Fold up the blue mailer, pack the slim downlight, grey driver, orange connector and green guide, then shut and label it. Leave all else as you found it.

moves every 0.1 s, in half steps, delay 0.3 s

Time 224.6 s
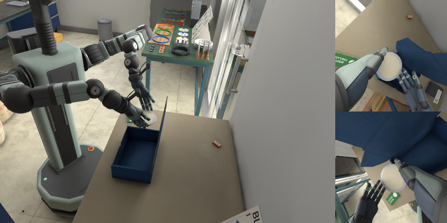C539 R489653441531525592533588465026t547587563i522621581m503629585r485621583e397613392 L489653448509525403460412474025t546413562i523380581m503371585r485378581e481610551

R487496426m500498502 L487496417m500505506r500501502
R489498427 L487496417
R488508436m500498501 L488506424r500501501
R489520446m500498501 L491518435r500501501
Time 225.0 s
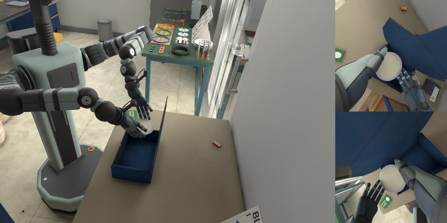C539 R487653424532525592533588465025t547587563i522621581m504628587r485621582e393613389 L488653431509525404460412474025t546413562i523380581m504370584r485377580e482606533

R493538468m499498500 L493534459m500506506
R496550491 L496546482r501502501
R498556503m499498500 L499554497r501502502
R499556506m500498500r500499501 L497554501m500504504r500501500
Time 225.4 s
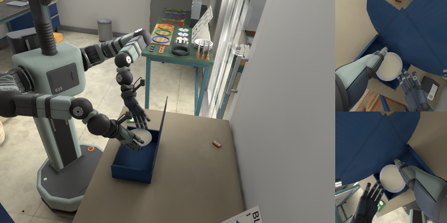C539 R485656410532525592533587465025t547587563i522621581m504628587r485621582e391613388 L486656417509525404460412474025t546413562i523380581m504370585r485377581e481604518

R497556505m500500499 L497554501m500503503r500499500
R498554503m500498502 L498554499m500502503
R496550502m500502498r500499502 L498548499
R498542503m500498503 L497540501m500502503r500500499e510534494
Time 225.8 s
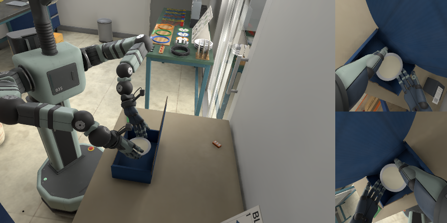C539 R485667410531524592534588466025t547587563i522621581m503628585r485622581e391619386 L486667416509524403460412474024t546413562i523380581m504373588r485379582e483610515

R497530505 L497528501m500503503r500501500
R497522505 L497520501m499502503r500502502
R497516505m501500500 L497516498m499501500r500500499
R497516505m501500501 L497514498m499502502
